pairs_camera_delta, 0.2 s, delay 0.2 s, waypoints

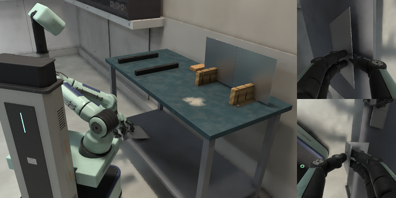R -189 240 1776, 19 81 55, 84 -43 34, 0, tips 0 -9 176, 15 10 177, -15 9 177. L -143 250 2110, 59 56 59, -68 73 -1, 1, tips 0 17 178, 15 -7 177, -15 -7 177. Camera 1451, 1 -89 -45

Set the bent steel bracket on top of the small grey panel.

R: position x=+0 y=+0 z=+0 rotation rx=+0.0 ry=+0.0 rz=+0.0 thumb thumb_x=+0 thumb_y=+20 thumb_z=-10 index index_x=+0 index_y=-15 index_z=-7 middle middle_x=+0 middle_y=-17 middle_z=-8 | L: position x=-2 y=+7 z=+0 rotation rx=-3.6 ry=-3.9 rz=+7.8 grip=-1 thumb thumb_x=+0 thumb_y=+0 thumb_z=+0 index index_x=+0 index_y=-1 index_z=-1 middle middle_x=+0 middle_y=-1 middle_z=+1
